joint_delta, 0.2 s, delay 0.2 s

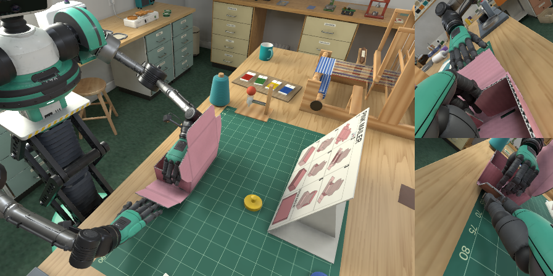R joints 59 26 -54 44 107 -80 -94, 549 -146 883, -2 24 -97, -10 97 24, 28, tips 56 104 74, 27 143 97, 5 150 106, -18 144 98, -40 123 85. L joints 46 31 -46 74 97 -64 -67, 526 67 912, 4 -29 -95, -13 95 -30, 68, tips 15 15 122, 21 -68 126, 4 -68 125, -12 -66 122, -27 -88 109. Torso joints 330. Base. Camera 949 -414 1615, -39 66 -64, 85 53 3

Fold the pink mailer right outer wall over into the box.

R500508508545501504537501t501500500i500500500m500503496r500501498 L490496506488512503479496t500498500i501505499m500499500r500500499l500500500 B500500500
